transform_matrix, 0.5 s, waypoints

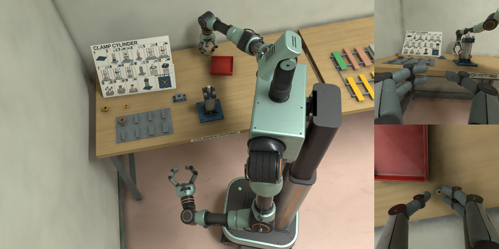R 433 -690 892, 0 0 -100, 98 19 -1, 21, tips 0 -20 145, 12 18 147, -12 19 147. L 422 93 921, 37 -92 10, -93 -37 0, 29, tips 0 24 129, 12 -23 131, -12 -23 131. Base. Camera 134 721 2317, 19 -52 -84, -97 -21 -9
right matrix: -0.188 0.982 -0.005 0.433 0.982 0.188 -0.003 -0.690 -0.002 -0.005 -1.000 0.892; gripper: 0.021; thumb: 0.000 -0.020 0.145; index: 0.012 0.018 0.147; middle: -0.012 0.019 0.147
left matrix: -0.038 -0.929 0.368 0.422 0.098 -0.370 -0.924 0.093 0.994 0.001 0.105 0.921; gripper: 0.029; thumb: 0.000 0.024 0.129; index: 0.012 -0.023 0.131; middle: -0.012 -0.023 0.131
base: 0.000 0.000 0.000

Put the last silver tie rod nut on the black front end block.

right matrix: -0.188 0.982 -0.005 0.436 0.982 0.188 -0.004 -0.693 -0.003 -0.005 -1.000 0.870; gripper: 0.020; thumb: 0.000 -0.018 0.145; middle: -0.012 0.017 0.147
left matrix: -0.039 -0.929 0.368 0.422 0.099 -0.370 -0.924 0.093 0.994 0.001 0.106 0.921; index: 0.012 -0.022 0.131; middle: -0.012 -0.023 0.130
